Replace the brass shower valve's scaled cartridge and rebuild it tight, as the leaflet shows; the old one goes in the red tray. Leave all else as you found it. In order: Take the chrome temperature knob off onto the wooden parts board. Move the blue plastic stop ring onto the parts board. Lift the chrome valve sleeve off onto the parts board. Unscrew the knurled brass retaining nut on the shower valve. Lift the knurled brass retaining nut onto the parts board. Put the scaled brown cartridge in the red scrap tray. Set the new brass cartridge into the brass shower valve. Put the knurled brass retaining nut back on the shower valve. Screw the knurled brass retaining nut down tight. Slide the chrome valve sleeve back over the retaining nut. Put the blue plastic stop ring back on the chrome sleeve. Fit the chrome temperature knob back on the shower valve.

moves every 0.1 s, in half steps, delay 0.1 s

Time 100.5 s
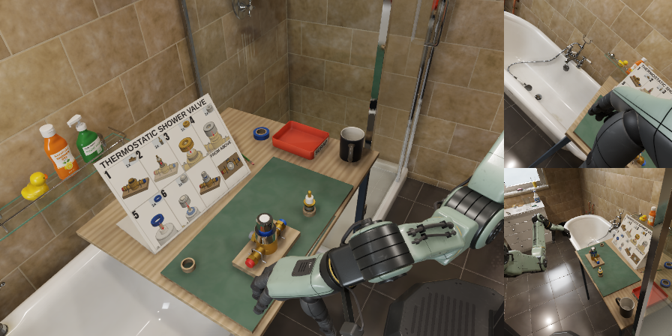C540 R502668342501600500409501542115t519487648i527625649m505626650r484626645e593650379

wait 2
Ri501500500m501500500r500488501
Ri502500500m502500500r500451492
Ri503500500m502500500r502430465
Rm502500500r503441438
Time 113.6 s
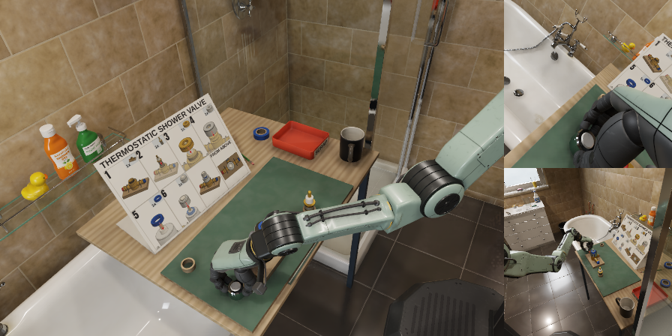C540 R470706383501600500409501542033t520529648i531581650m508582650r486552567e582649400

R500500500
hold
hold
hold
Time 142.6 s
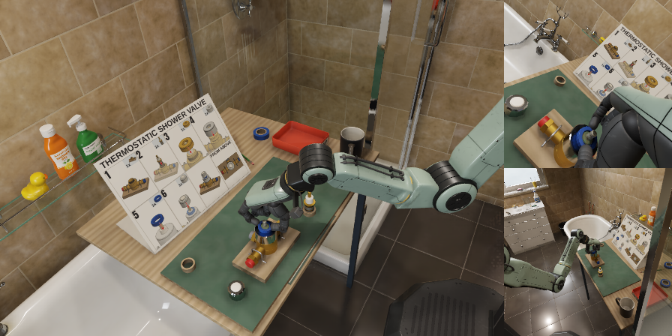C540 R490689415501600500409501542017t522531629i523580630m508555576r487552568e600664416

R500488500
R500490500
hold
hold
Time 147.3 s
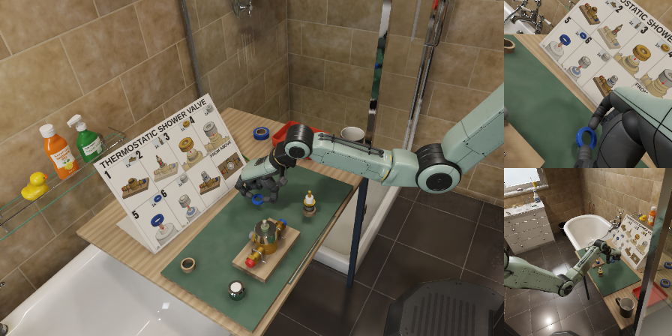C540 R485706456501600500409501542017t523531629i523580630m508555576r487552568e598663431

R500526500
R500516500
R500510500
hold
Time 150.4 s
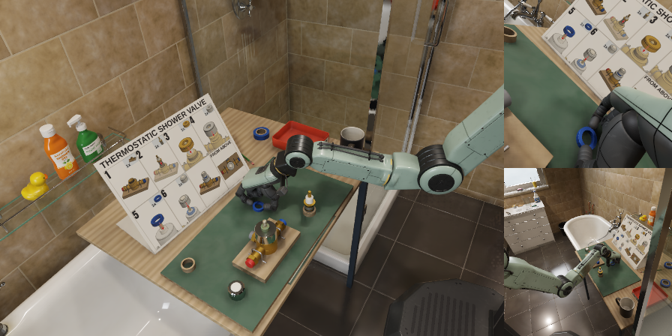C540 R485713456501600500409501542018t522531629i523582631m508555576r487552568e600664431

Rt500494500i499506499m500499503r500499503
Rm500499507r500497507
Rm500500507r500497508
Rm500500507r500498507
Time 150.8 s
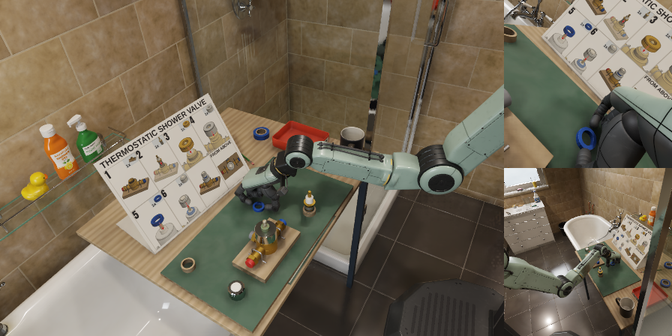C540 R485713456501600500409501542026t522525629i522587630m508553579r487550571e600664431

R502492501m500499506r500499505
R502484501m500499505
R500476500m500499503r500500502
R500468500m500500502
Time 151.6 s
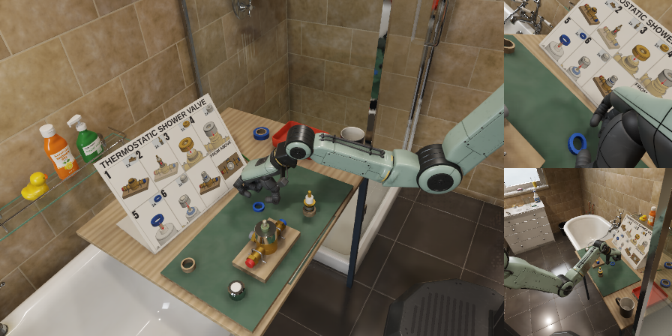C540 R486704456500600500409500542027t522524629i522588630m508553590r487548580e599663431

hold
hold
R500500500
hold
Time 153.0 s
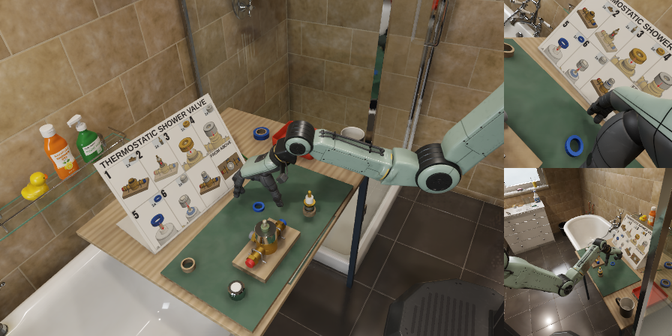C540 R486702456501600500409501542114t520489648i530624649m508619650r487548580e598663431

Ri500501500
hold
R500498500t500507501i500493501m500498500
R501492498t500510501i500489501m500494500
R501482496t499512501i500488501m500491500
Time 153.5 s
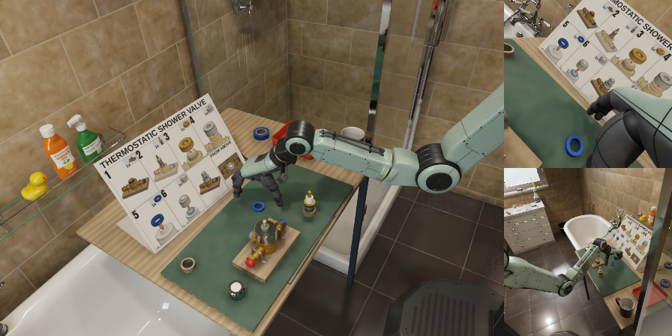C540 R486702456501600500409501542112t520491648i531621650m508625650r487548580e598663431

R499468496t499511500i500490500m500489500
R500456494t500511500i500490500m500489500
R501440490t500506500i500489500m500489500
R502428486t500506500i500495500m500490500
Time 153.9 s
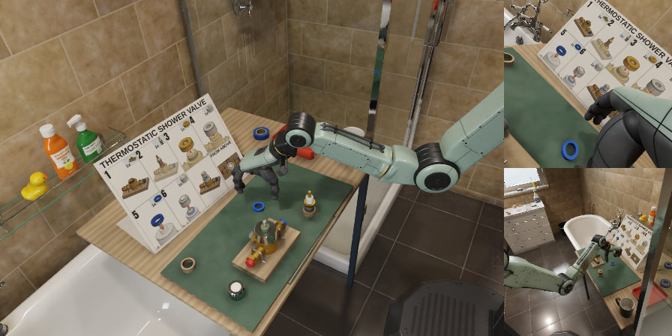C540 R486694454500600500409500542084t520506649i531607650m508611650r487548580e597662431

R502424478t500505500i500496500m500495500
R505430468m500495500
R506444452i500497500m500499500r500500499
R506462437t500506500i500496500m500496500r500500497
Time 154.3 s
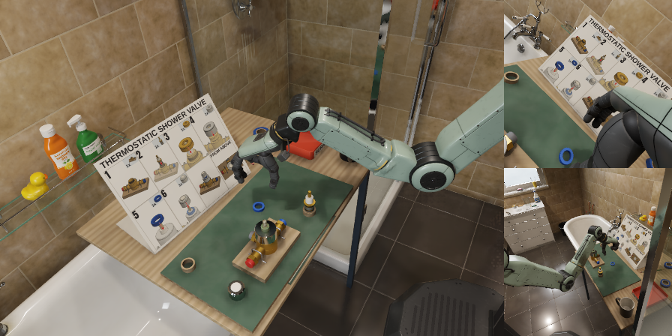C540 R486678448500600500409500542072t520511649i531601650m508603650r487548580e593660430

R506482427t500501500i500499500m500499500r500500501
R510494422t500499500i500501500m500499500r500500501
R511500420
R508504423
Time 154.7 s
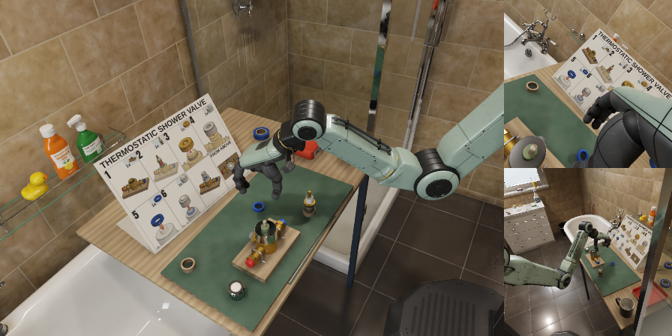C540 R488674432500600500409500542069t520513649i531600650m508601650r487548579e592660423

R508518427
R508536436
R504554457
R502562478
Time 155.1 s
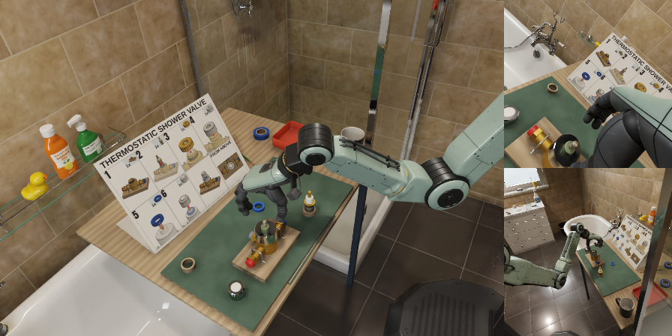C540 R490680417501600500409500542070t519512649i531600650m508601650r487548579e595662416

R500556492
R500544500
R499526502
R500514500
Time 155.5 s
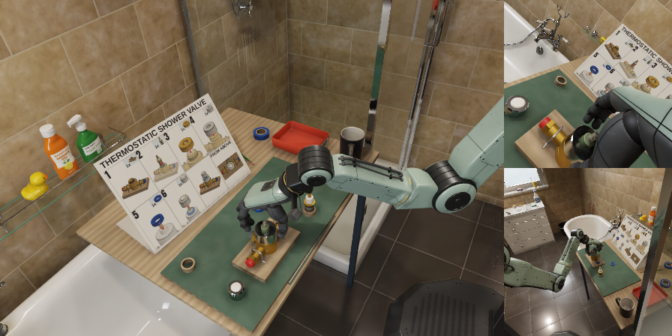C540 R490691415501600500409501542070t519512649i531600650m508601650r487548579e599664415

R500506500
hold
hold
Rt500501500
Rt500504500i500496500m500496500
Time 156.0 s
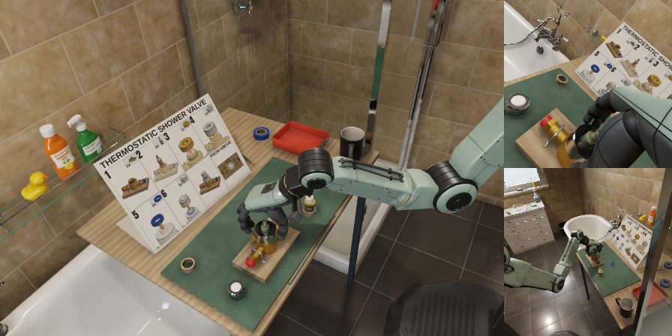C540 R490692415501600500409501542070t519512649i531600650m508601650r487548579e600664416

R502500499t500505500i500495500m500495500
Rt500505500i500495500m500495500
Rt500504500i500495500m500495500
Rt500504500i500495500m500495500
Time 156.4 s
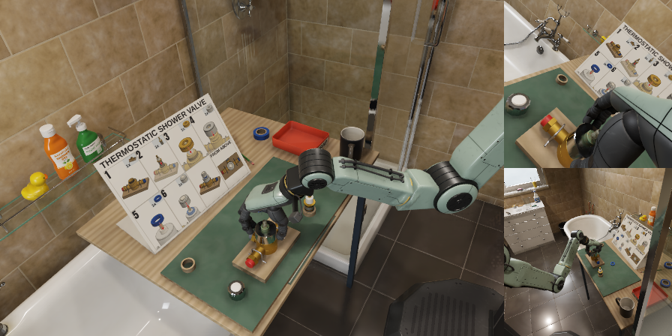C540 R490692415501600500409501542060t520517649i531595650m508596650r487548579e600665416

Rt500504500i500495500m500495500
Rt500499500i500495500m500495500
Ri500495500m500495500
Rt500501500i500499500m500499500
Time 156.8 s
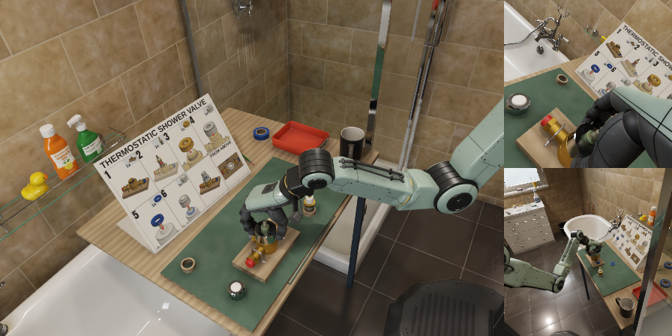C540 R490692415501600500409501542053t520518649i531590650m508590650r487548579e600665416

Rt500512499i500496499m500496499r500500498
Rt501522497i499491498m500492497r500500496
Rt502527495i499488497m500488496
Rt502525495r500500496
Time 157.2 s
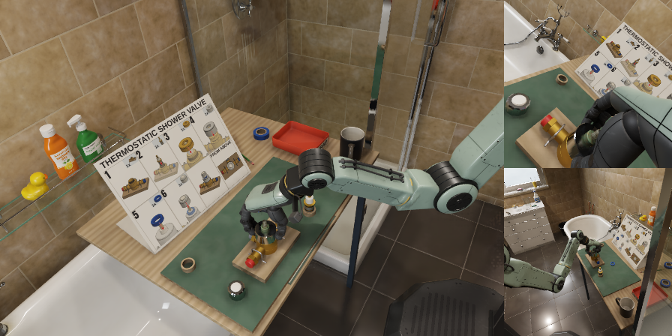C540 R490692415501600500409501542050t520520649i531589650m508589650r487548577e600665416

Rt502526495i499486498m500487497r500500497
Rr500500497
Rr500501497
hold
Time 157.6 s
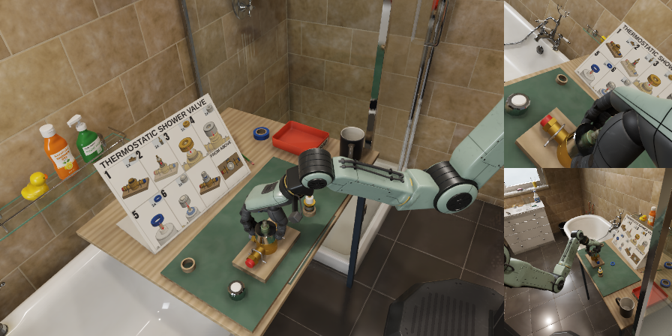C540 R490692415501600500409501542049t520520649i531588650m508588650r487548573e600665416

Ri498487497r500501497
hold
R500498500r500501497
R500496500
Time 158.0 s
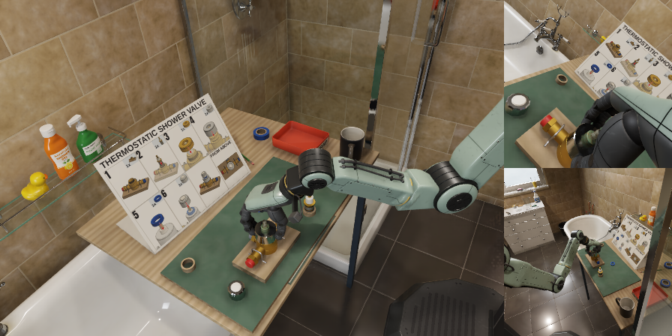C540 R490692415501600500409501542049t520520649i531588650m508588650r487550569e600665416

R500494500
R500492500r500501499
R500490500
hold
R502494501
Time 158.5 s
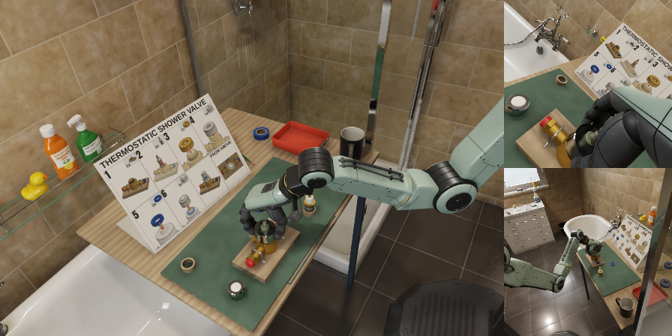C540 R490691415500600500409500542049t520520649i531588650m508588650r487551567e600664416

R502494501
R500492500
R500490500
R500488500
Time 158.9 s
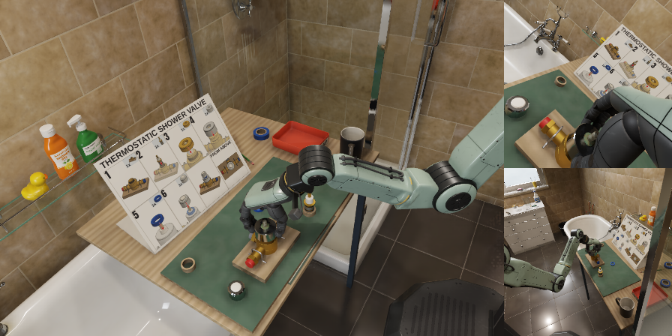C540 R490690415501600500409501542049t520520649i531588650m508588650r487551567e599664415

R500490500
R500490500
R500490500
R500490500
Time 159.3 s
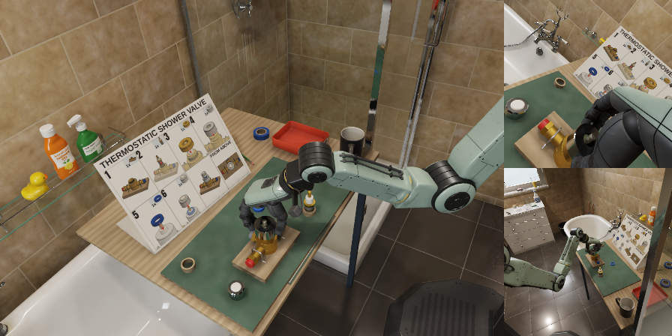C540 R490687415501600500409501542049t520520649i531588650m508588650r487551567e599664415

R500490500
R500490500
R500490500
hold
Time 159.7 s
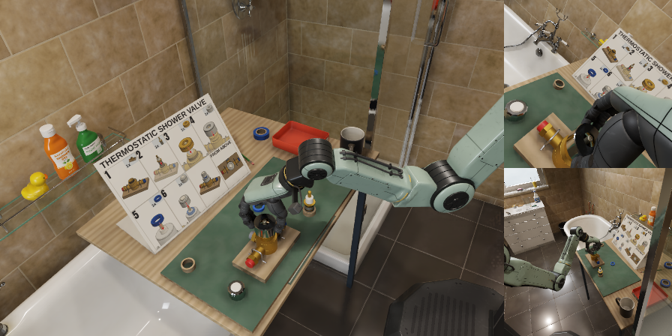C540 R490685415501600500409501542049t520520649i531588650m508588650r487551567e598663415

hold
R502498501
R502492501
R500488500
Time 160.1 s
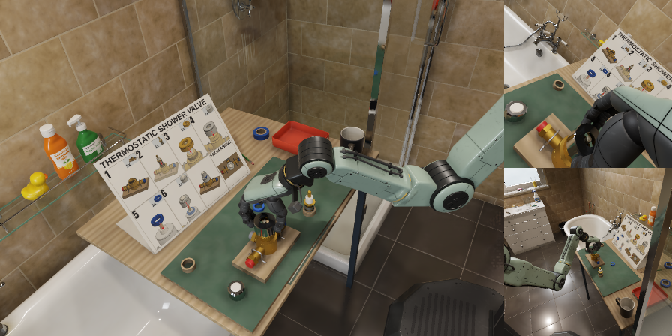C540 R490685415501600500409501542049t520520649i531588650m508588650r487551567e598663415

R500478500
R500468500
R499456502
R502450509
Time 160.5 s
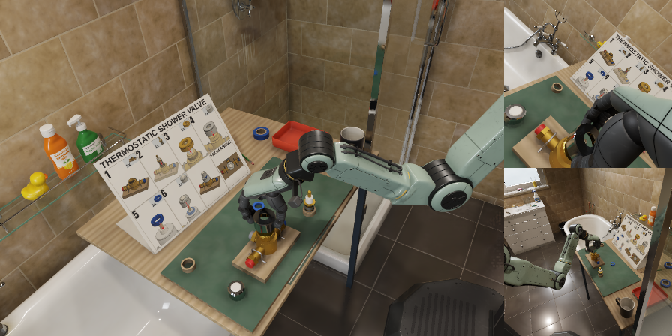C540 R490680415500600500409500542049t520520649i531588650m508588650r487551567e596662415

R503460534
R506478560
R508490573
R508500579
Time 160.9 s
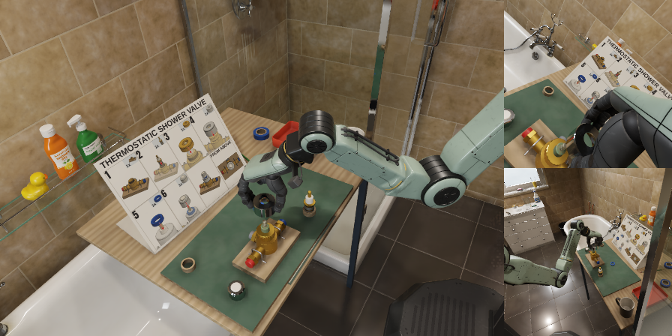C540 R491672422500600500409500542049t520520649i531588650m508588650r487551567e593661418

R507504577
R508506575
R508506575
R510504576
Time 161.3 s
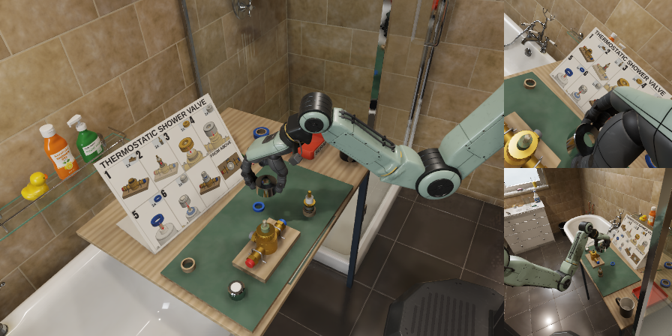C540 R492672439501600500409501541049t520520649i531588650m508588650r487551567e595661425

R510504576
R510504576
R510504576
R508506573502502501500
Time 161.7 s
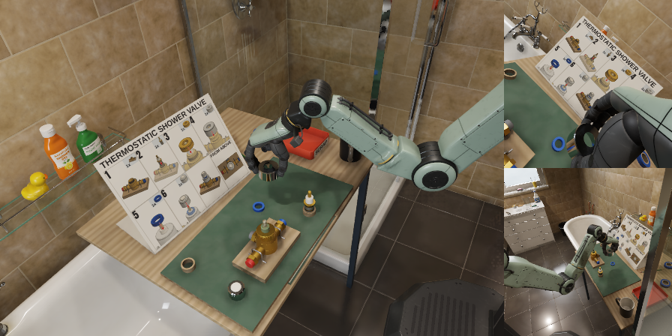C540 R495674456501600500409501541049t520520649i531588650m508588650r487551567e596662432

R506524558
R505548541
R502566521
R500572506
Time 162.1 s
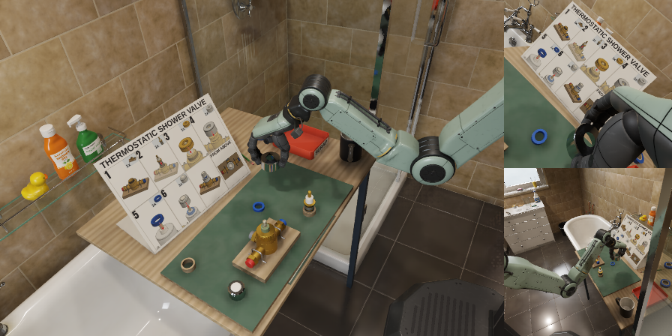C540 R496679469501600500409501542049t520520649i531588650m508588650r487551567e598662437

R499574498
R499570498
R501564498
R501552498
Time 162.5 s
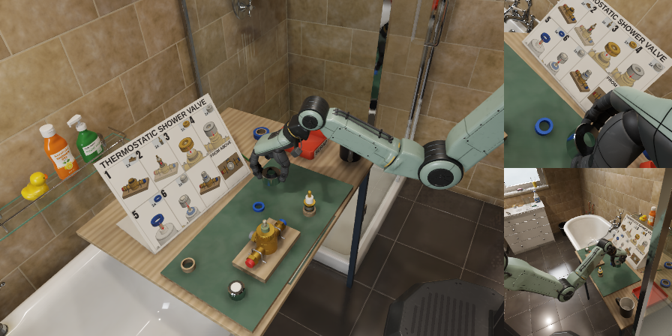C540 R496695470501600500409501542049t520520649i531588650m508588650r487551567e603665436

R501540498
R501530498
R500520500
R500512500
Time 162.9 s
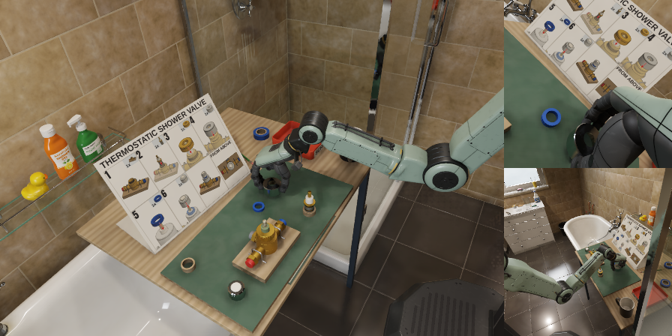C540 R496705470501600500409501542049t520520649i531588650m508588650r487551567e606667435

hold
hold
hold
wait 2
R502502501
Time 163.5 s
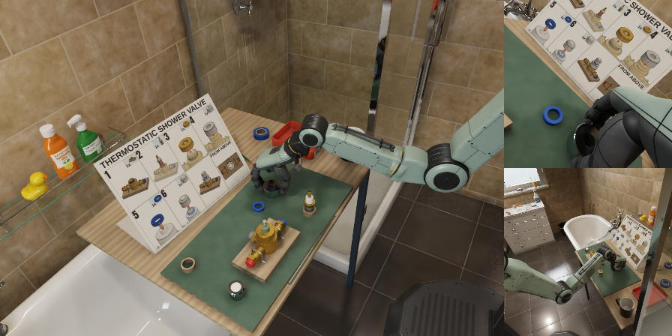C540 R496707470501600501409500542049t520520649i531588650m508588650r487551567e606667435

hold
R500502500
R500504500
R500504500
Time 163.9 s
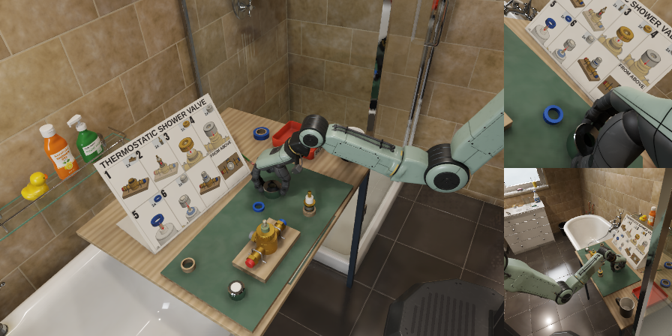C540 R496707470501600501409500542049t520520649i531588650m508588650r487551567e607667435

hold
R500502500
R500504500
hold
R500500500
hold
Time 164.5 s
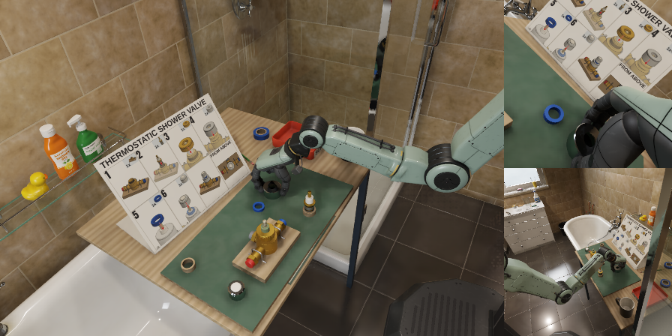C540 R496708470501600501409500542049t520520649i531588650m508588650r487551567e607667435

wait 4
Rt502519497i499491499m499491498
Rt500506500i500497500m500497500
Rt500499500i500501500m500501500
hold
Ri500501500
Rt500499500i500501500m500501500
Rt500497500i500503500m500503500
Rt500495500i500506500m500507500r500499504
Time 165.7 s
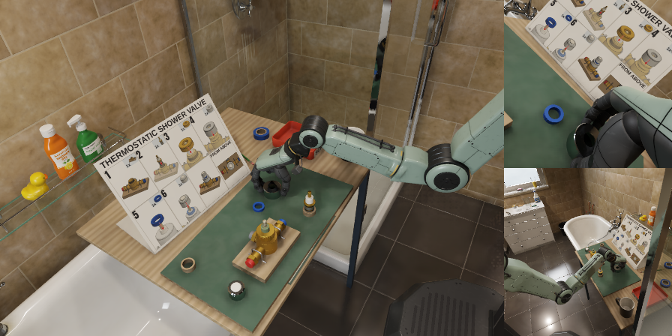C540 R496708470501600501409500542054t520517649i531590650m508590650r487551567e607667435

Rt500498500r500498506
Rt500501500m500503500r500499506
Ri499501500r500499507
Rr500499506
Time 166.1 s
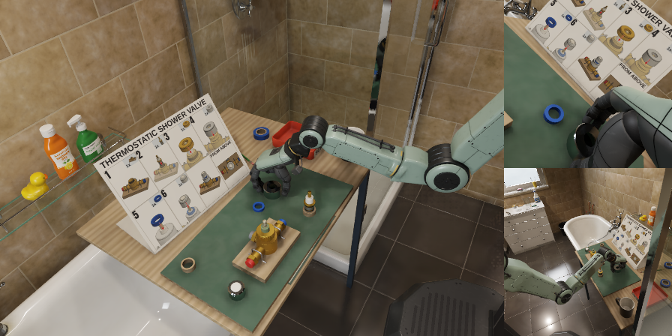C540 R496708470501600501409500542062t520515649i531596650m508597650r487550573e607667435

Rr500499505
hold
hold
R500492500
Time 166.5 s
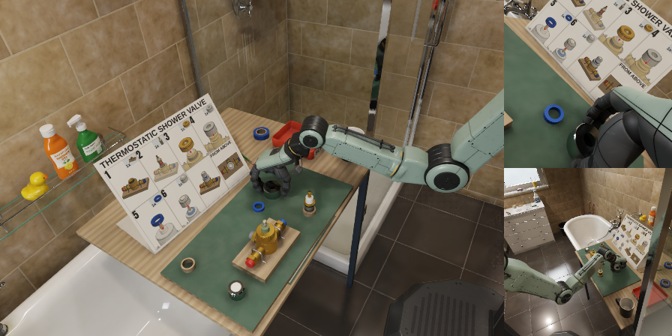C540 R496708470501600501409500542061t520516649i530596650m508596650r487548579e607667435

R500482500
R501468498
R501454498
R500438500498506499500
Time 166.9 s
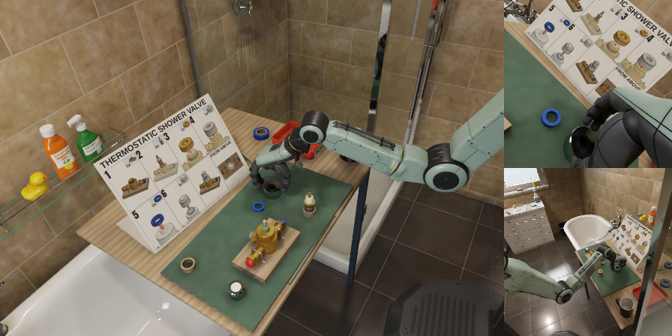C540 R496703470500600501409500542061t520516649i530596650m508596650r487548579e606667435

R500424500498514499500
R499420498500522500500
R498420491501528498500
R498426472501530498500
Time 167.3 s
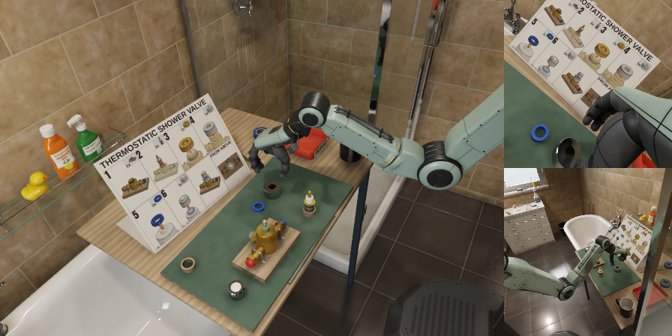C540 R496686469500600500415500553061t520516649i530596650m508596650r487549579e602665435

R495438453501530498500
R494462434501530498500
R491482423500530500500
R491496416500528500500
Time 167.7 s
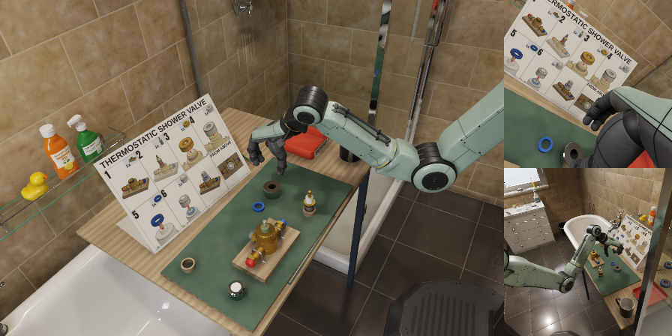C540 R495675458500600500430500571061t520516649i530596650m508596650r487549579e595661430

R491498416499528498500
R492498419499528498500
R491500416500528500500
R493500415500530500500
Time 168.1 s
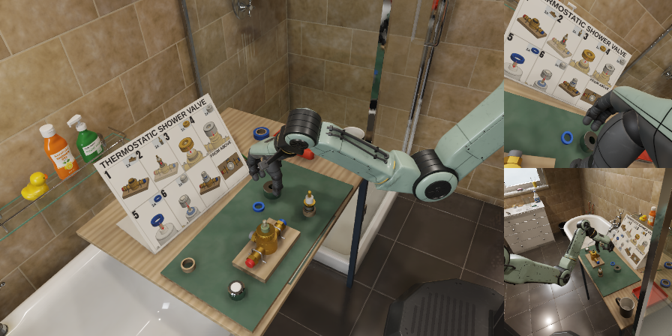C540 R493675440500600499448500585061t520516649i530596650m508596650r487549579e590658420

R493502417501528498500
R492514421499528498500
R491532429498528499500
R494548448500528500500
